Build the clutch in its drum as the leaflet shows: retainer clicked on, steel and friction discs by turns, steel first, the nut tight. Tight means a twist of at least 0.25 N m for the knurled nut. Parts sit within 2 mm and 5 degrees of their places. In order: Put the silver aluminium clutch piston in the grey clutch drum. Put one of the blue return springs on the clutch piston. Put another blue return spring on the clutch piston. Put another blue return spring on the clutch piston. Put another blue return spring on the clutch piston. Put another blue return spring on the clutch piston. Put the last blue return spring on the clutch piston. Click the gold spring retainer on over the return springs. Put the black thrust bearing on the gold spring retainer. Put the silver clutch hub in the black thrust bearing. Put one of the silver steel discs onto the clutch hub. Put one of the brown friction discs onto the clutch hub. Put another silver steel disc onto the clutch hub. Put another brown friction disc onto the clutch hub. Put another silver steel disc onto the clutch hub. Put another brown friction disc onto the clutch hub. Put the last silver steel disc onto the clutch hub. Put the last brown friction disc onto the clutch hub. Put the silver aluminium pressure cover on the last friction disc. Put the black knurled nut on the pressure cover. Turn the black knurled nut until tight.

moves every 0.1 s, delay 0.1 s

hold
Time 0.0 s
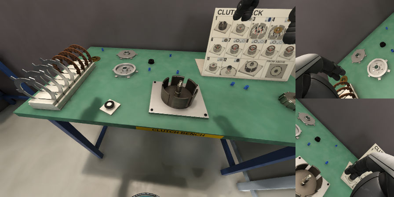C547 R542508297500600500510500599096t515488623i521606624m504606625e604489255 L441494319500600500489500401096t515512623i523394624m506394625e390494268

hold
Li501500500
Li502500500m501500500
Li502500500m502500500
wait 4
R501502501500499500500 L500501501i501502501
R504510504501496500500 L503509507502501499500t500495501i500509501m500506500
R508521509501492501500 L506519515503501499500t500489501i500514501m500512500
R512534516501488501500 L509531523504501498500t500488501i500512500m500512500
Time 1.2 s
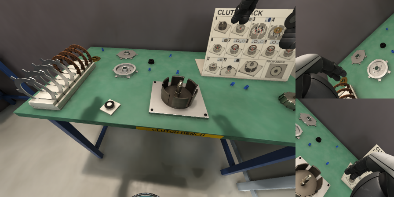C547 R543511298500600501507499600096t515488623i521606624m504606625e606491255 L442497321501600502489502401094t515509624i524401626m506398625e390495269

R516543521502484501500 L510540528504501498500t500487500i500510500m500512500
R518547523503483501500 L509546530t500488500i500511500m500512500
R518548524503483501500e527540492 L508547530502501499500t500488500i500511500m500512500e495518509
R518547525503483502500e523537489 L509547529t500488500i500510500m500512500
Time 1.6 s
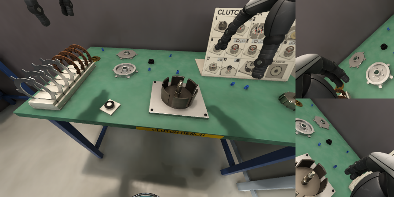C547 R550529307498600504484496599096t515488623i521606624m504606625e617505255 L446514332503600506488506401062t515493624i523417626m506414625e387502273

R518546525503484502500 L510547528502500500500t500491500i500505500m500505500
R519547525503485501500 L512547529t500497500i500503500m500505500
R519548525504486501500 L513548529t500498500
R519547524504487501500 L514547528500500501500t500497499i500504499m500503499
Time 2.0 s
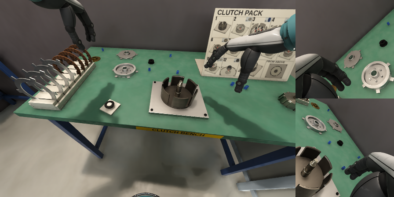C547 R557548318495600507462492592096t515488623i521606624m504606625e625521251 L451534345503600508488508401045t515483624i523424626m506423625e387509278

R519545522504488501500 L515546528t500499500i500501500m500501500e513512519
R516537517503490500500 L516546528500499501500t500496500i500502500m500503500e516511520
R511527512502493500500 L515544527499499500500t500501500i500499500m501500500e516512520
R506514506501496500500e502504497 L513536521t500501500
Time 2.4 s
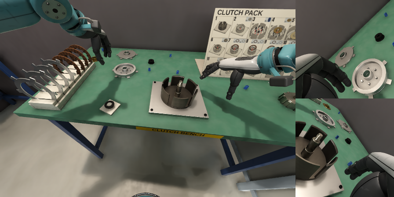C547 R564565326493599510448488584096t515488623i521606624m504606625e628531248 L457553356501600506488507401039t515480624i523426625m506426625e392515286

L509526516500500500500m500499500
R500498500 L505512508
hold
hold
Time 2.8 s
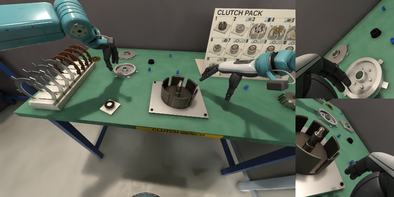C547 R565568327493599511446487583096t515488623i521606624m504606625e629532247 L461562362501600506488506401042t515482624i524425625m506425625e397518291

hold
hold
L500500500
L500500500
R500494499501500500500e500504500 L500494499e500510502
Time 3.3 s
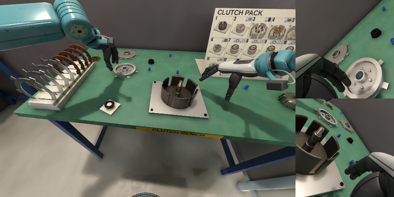C547 R565568327493599511446487583096t515488623i521606624m504606625e629532247 L461562362501600506488506401042t515482624i524425625m506425625e397518291

R499485499e498505500 L500485498501500500500e500514503
R500477499e496500501 L499477499e503510501
R500472499e494496501 L500471499e507504501
R500473499e494494501 L501472499e509501500
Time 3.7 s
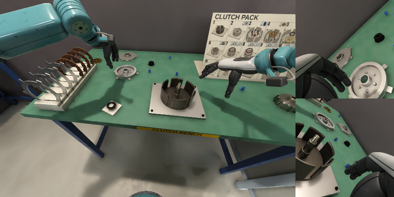C547 R565566330493599512446486583096t515488623i521606624m504606625e628539251 L461560364501600507488507401042t515482624i523425625m506425625e398527295

R500476500e493492501 L500476500e509499499
R500478501e493491501 L500479501e510497499
R500481501e492493501 L500481501e511499499
R500487502e492496501 L500487501e511501498
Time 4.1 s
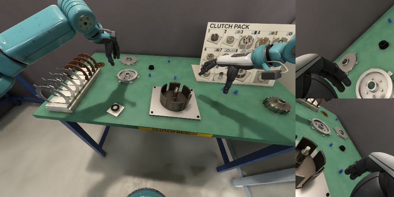C547 R566566335492599512446486583096t515488623i521606624m504606625e626545256 L461560369501600507488507401042t515482624i523425625m506425625e402537299

R500495501499500500500e493503501 L500496502499500500500e510508500
R500500501e496506502 L500501501e507509501
hold
hold
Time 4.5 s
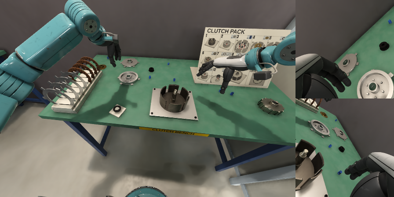C547 R566569337492599510446487583096t515488623i521606624m504606625e623551259 L462563372501600505488506401042t515482624i524425625m506425625e406544301

hold
hold
L502510507
L505521514501500501500
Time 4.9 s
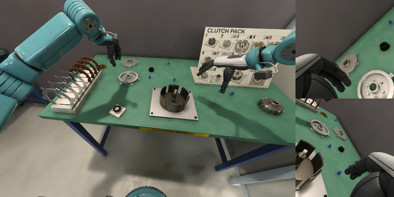C547 R566568337492599511446487583096t515488623i521606624m504606625e623551259 L462563372501600506488506401042t515482624i523425625m506425625e406544301

L509533521
L512540527502500500500
L513545529
L512544529502500500500
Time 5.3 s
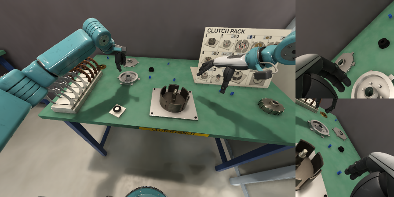C547 R566568337492599511446487583096t515488623i521606624m504606625e623551259 L466578382501600507488507401042t515482624i524425625m506425625e412549303

L509536524502500500500
L507526517
L504513509
hold
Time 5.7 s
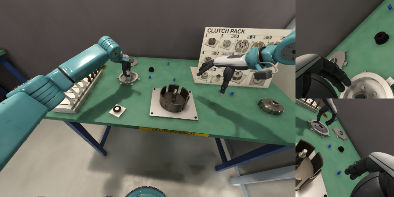C547 R566568337492599511446487583096t515488623i521606624m504606625e623551259 L469591390500600508488508401042t515482624i524425625m506425625e421555305

hold
hold
L500508500
L500516501
L500520501
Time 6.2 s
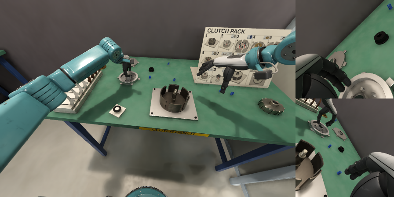C547 R566568337492599511446487583096t515488623i521606624m504606625e623551259 L469592391501600509488509401042t515482624i524425625m506425625e421556305

L501516500
L501510499
L500504500
hold
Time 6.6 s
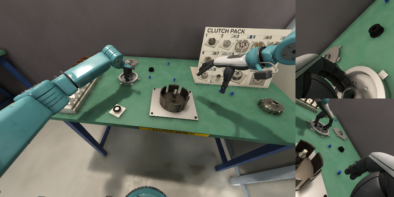C547 R566568337492599511446487583096t515488623i521606624m504606625e623551259 L470599391501600509488509401042t515482624i524425625m506425625e422559304

hold
Lt500497500i500502500m500502500
Lt500495500i500504500m500504500
Li500504500
Lt500496500i500504500m500504500
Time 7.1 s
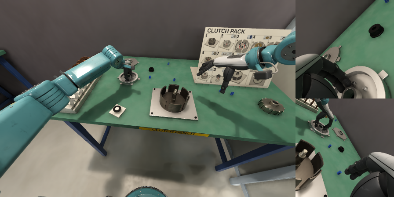C547 R566568337492599511446487583096t515488623i521606624m504606625e623551259 L469599391501600509488509401036t515479624i523427625m506428625e422559304

Lt500496500i500505500m500504500
Li500504500m500504500
Lt500496500i500499500m500504500
Lt500496499i500502499m500501499
Lt501489497i500506498m500504498
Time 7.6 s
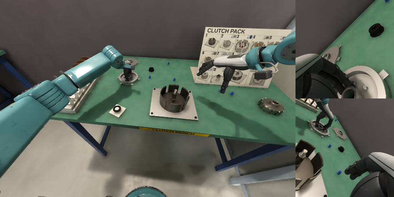C547 R566568337492599511446487583096t515488623i521606624m504606625e623551259 L469599391501600509488509401028t515474624i524431625m506431625e422559304

Lt501484495i499509498m500506497
Lt501485496m500507498
Lt501485496i499509498
Lm500507498
Lt502484496
Li499509498m500507498
hold
Lt502483495i499510498
Lm500508497
L501494500
L502486499500502500500e497491502
L508477495501506500500e495488502
L518472488500512500500
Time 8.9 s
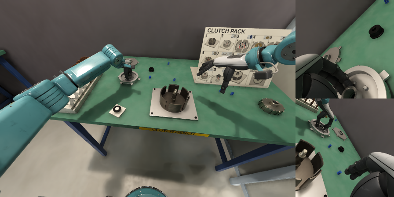C547 R566568337492599511446487583096t515488623i521606624m504606625e623551259 L470597391501600509487509401027t515474624i525431625m507433625e422558305

L530471480500517499500
L538474474499518499500
L542477470499518500500
L543477468500518500500
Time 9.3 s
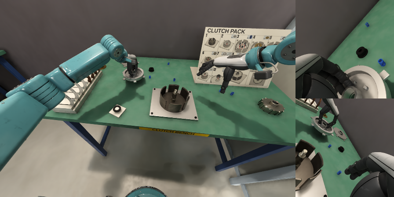C547 R566568337492599511446487583096t515488623i521606624m504606625e623551259 L481587383503600508467509406027t515474624i525431625m507433624e421554305

L543479466500519500500
L542480465499519499500e510492504
L541481465499519499500e511492504
L540482464500519500500e513493504
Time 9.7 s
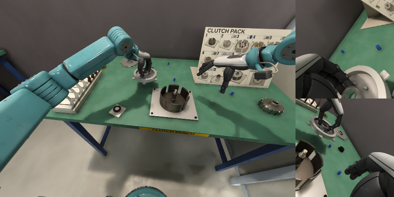C547 R566568337492599511446487583096t515488623i521606624m504606625e623551259 L499578369505600507443509418027t515474624i525431625m507433624e425552307

L540486463500520500500e516496503
L540488463500520500500e518496503
L541492462500520500500e521498503
L542498462500520500500e523500502
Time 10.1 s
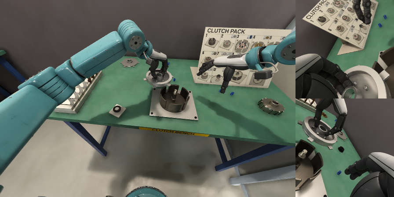C547 R566568337492599511446487583096t515488623i521606624m504606625e623551259 L515572354507600506422509438026t515474624i525431625m507433624e431550308

L537502467500517500500t503482495
L528503474500512500500
L517503483499507500500
R500500500 L508501493
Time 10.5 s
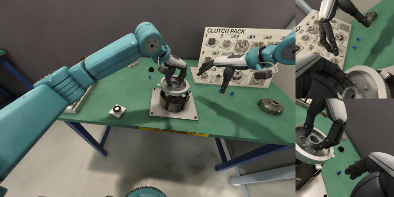C547 R566568337492599511446487583096t515488623i521606624m504606625e623551259 L530572340507600505410509458026t516474624i525431625m507433624e440550308

L502500499500501500500
hold
hold
L498507501499501499500
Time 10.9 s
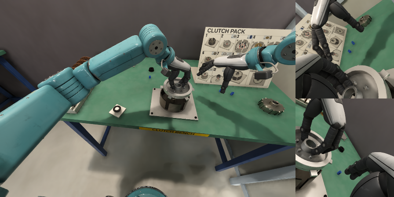C547 R566568337492599511446487583096t515488623i521606624m504606625e623551259 L533573338507600504408508461026t516474624i525431625m507433624e441551308

L497516502499501498500
L497520502
L498519501
L500515500
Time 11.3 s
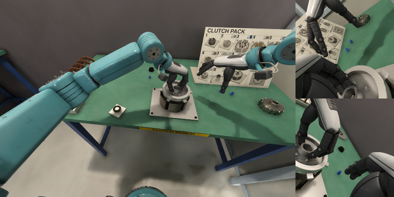C547 R566568337492599511446487583096t515488623i521606624m504606625e623551259 L532579339509600503408509461026t516474624i525431625m507433624e440555307

L500512499
L500507500
L500502500
hold
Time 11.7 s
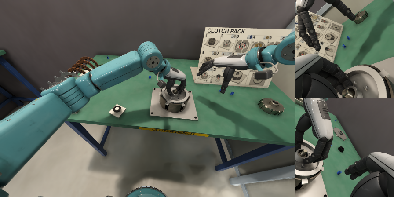C547 R566568337492599511446487583096t515488623i521606624m504606625e623551259 L532584339509600503408510461026t516474624i525431625m507433624e439558307

hold
hold
L500505500
L500511500
L500513500
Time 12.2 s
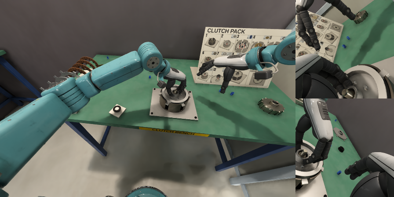C547 R566568337492599511446487583096t515488623i521606624m504606625e623551259 L532585339509600503408510462026t516474624i525431625m507433624e439558307

L500510500
L500511500
L500513500i498511497m500506498
L500512500
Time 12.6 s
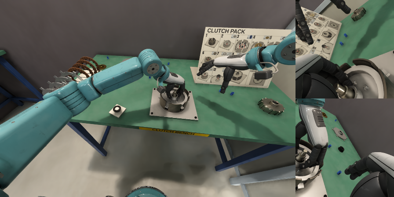C547 R566568337492599511446487583096t515488623i521606624m504606625e623551259 L532590339509600503408510462026t517474624i525431625m507433624e439561306

L500508500
L500503500
hold
hold
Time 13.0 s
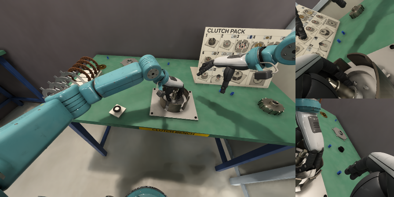C547 R566568337492599511446487583096t515488623i521606624m504606625e623551259 L532594339509600503408510462026t517474624i524431625m507433624e439563305

Rm500499500
Ri498500500m500485500
Ri496500500m500453485
Ri495500500m501445465
Rm502460454
Ri498500500m502484465
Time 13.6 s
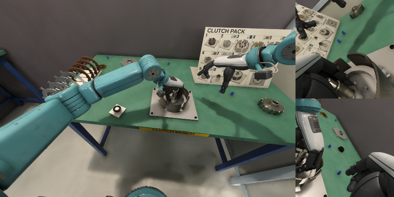C547 R566568337492599511446487583080t515488623i517606624m504560609e623551259 L532594339509600503408510461026t517474624i524431625m507433624e439563305

hold
hold
hold
R510505503t500505501i500495501 L500501500t500491498i499505499m500503499
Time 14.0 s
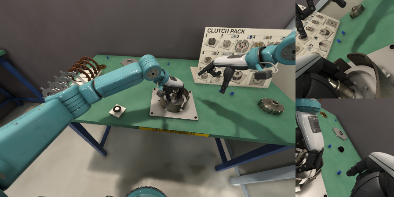C547 R566568337492599511446487583072t515488623i516605624m506544575e623551259 L532594339509600503408510461026t517474624i524431625m507433624e439563305

R522511507499500499500t500511501i500489501 Lt501500500i500501500m500501500
R535518511498500498500t500512501i500488501 Lt500501500i500499500m500499500
R543522514497499498500t500513500i500488500 Lt500501500i500498500m500498500
R548524516497500498500t500512500i500487500 Lt500501500i500498500m500497500
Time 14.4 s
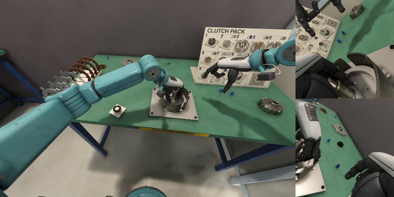C547 R574573340494599509446489583056t515498624i516595625m506544575e624552257 L532594339509600503408510461029t517476624i525430625m507432625e439563305

R549524516497500498500t500512500i500487500 Lt500502500i500497500m500497500
R549524516497500497500t500513500i500487500 Lt499506500i500494500m500494500
R548524516497499497500t500511500i500488500 L500498500t499505500i500494500m500493501
R548524516498499497500t500509500i500488500 L500489500m500492501
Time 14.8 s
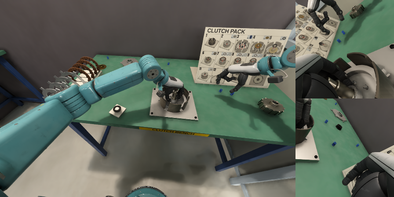C547 R595583346496600505445494583033t515513624i516578625m506544575e624553257 L532594339509600503408510461035t516478624i524427625m507430624e439563305

R546523515498500497500t500509500i500490500 L500478500i499500500
R538519512498500498500t500509500i500496500 L500464500m500499500
R527513509499500498500t500500499i500498500 L497457499m500502500e500474507
R514507505t500506498i500491498m500500498 L480464499500497500500i500501500
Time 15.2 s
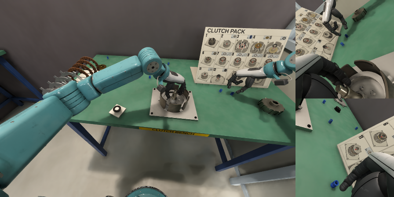C547 R613592352499600501444498583016t515525625i516566625m506544574e619554264 L532586339509600503408510461043t516481624i524424625m507422625e439559306

Rt500503500i500498500m500499500 L461478499500494500500
Rt500505500i500496499m500500499 L449491499500491501500
Rt500498501i500503501m500500501 L447498498500488501500
Rt500501500i499500500 L448502498500486501500
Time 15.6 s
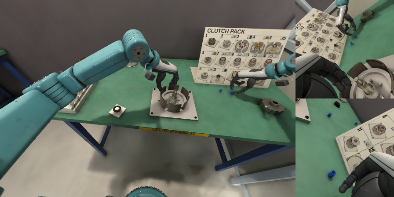C547 R617594353500600501444499583009t515529624i516562625m506543574e618554266 L518575339509600504411510455042t516481624i524425625m507424625e428554307

Rt500500501i500503501 L447503498500485500500
Rt500501500i500502500 L447503498500484500500
L447503499501484500500
R500500500499500500500 L448503500501485500500e458498476
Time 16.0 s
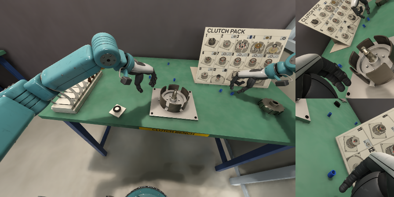C547 R617594353500600501444499583010t515529625i516564625m507544574e618554266 L496576338508599507423510437042t516481624i524425625m507424625e408557300

L450504500501486499500e460497474
L460504501501490499500
L472504500500493499500
L486502500
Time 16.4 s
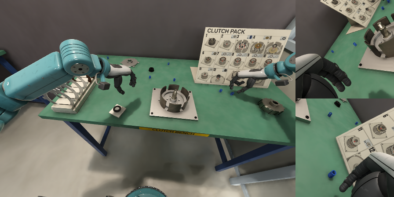C547 R617594353500600500444500583010t515529624i516564625m507544574e618554266 L476578338508599510437513423042t516481624i524425625m507424625e392556290

hold
hold
hold
R501506502
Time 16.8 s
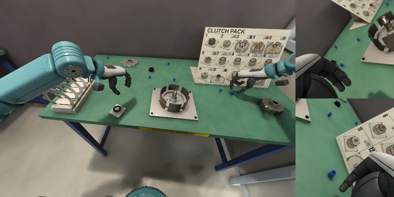C547 R617594353500600500444500583010t515529624i516564625m507544574e618554266 L472578338508599510440513421042t516481624i524425625m507424625e389556288

R502513503
R502517502
R500516501
R500509500
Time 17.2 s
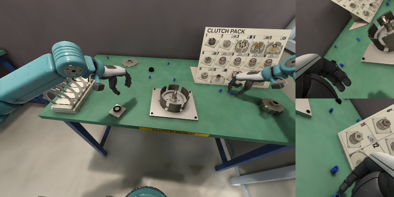C547 R618599354500600500444500583010t515529624i516564625m507544574e617555267 L472578338508599510439513421042t516481624i524425625m507424625e390556288

R500503500
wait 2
Rt500504500i500497500
hold
Rt500504500i500497500
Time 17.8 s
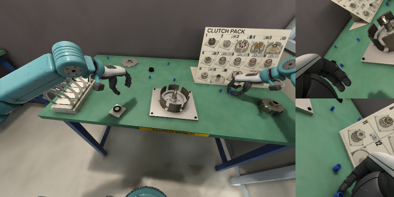C547 R618601354500600500444500583008t515531624i516563625m507544574e616556267 L472578338508599510439513421042t516481624i524425625m507424625e390556288

Rt500504500i500496500
hold
Rt499504500i500496500
Rt500502499i500498499
Rt500503499i500497499m500500497
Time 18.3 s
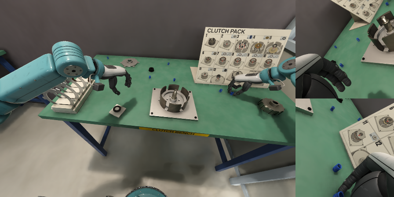C547 R618601354500600500444500583002t515534625i516560626m507544574e616556267 L472578338508599510439513421042t516481624i524425625m507424625e390556288

Rt501505499i501495499
Rm500500497
R499496500m500500497
R498489500500501500500
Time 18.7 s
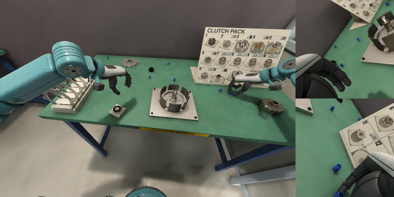C547 R618601354500600500444500583002t515535625i516559626m507544572e616556267 L472578338508599510439513421042t516481624i524425625m507424625e390556288

R490482498500505500500
R477481496500510500500e513497483
R463483493500512500500e514497481
R453485490500512501500e511497484
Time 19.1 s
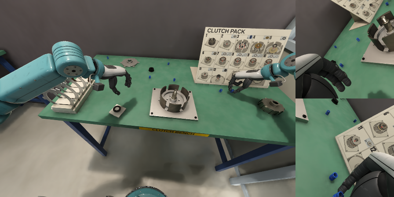C547 R613594353500600500450500587002t515535625i516559626m507544569e619555264 L472578338508599510439513421042t516481624i524425625m507424625e390556288

R449487489500511501500
R448488488500511501500
R448489488500511501500
R448489488500511501500
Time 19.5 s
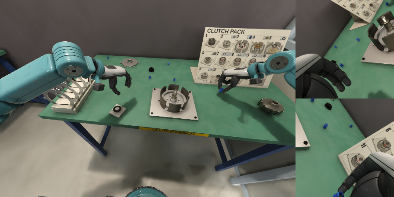C547 R593589349500600500465500594002t515535625i516559626m507544569e622554259 L472578338508599510439513421042t516481624i524425625m507424625e390556288

R448488488500511501500
R448488487500512501500
R448488487500512501500
R449487489499512500500
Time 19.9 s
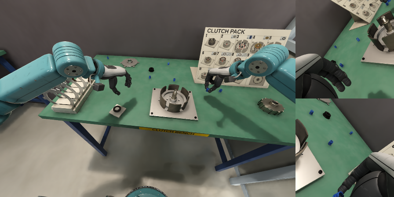C547 R571584344500600501481499598002t515535625i516559626m507544569e619555264 L472578338508599510439513421042t516481624i524425625m507424625e390556288

R449487490499512500500e474496531
R448488490500512500500
R454491492500512500500
R464496494500512500500
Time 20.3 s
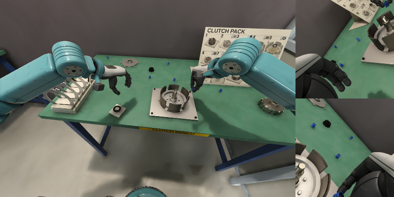C547 R550579339500600500498500600002t515535625i516559626m507544569e608554276 L472578338508599510439513421042t516481624i524425625m507424625e390556288

R477508497500510500500
R490522499
R498530500
R501529500
